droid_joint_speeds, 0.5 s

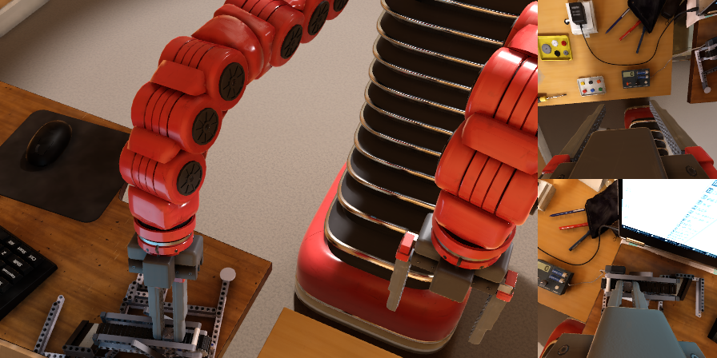R joints -20 26 15 3 16 -24 -28, 793 -153 821, 33 11 -94, 31 -95 0, 15. L joints 23 27 -18 9 -5 -40 11, 698 142 938, 0 0 -100, 0 -100 0, 80. Torso joints 647. Camera 1073 124 1531, -60 -29 -75, -44 90 0

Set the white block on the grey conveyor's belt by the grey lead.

[-0.02, -0.01, 0.01, 0.01, 0.02, -0.01, 0.00, 0.88, 0.00, 0.00, 0.00, 0.00, 0.00, 0.00, 0.00, 0.00, 0.000]
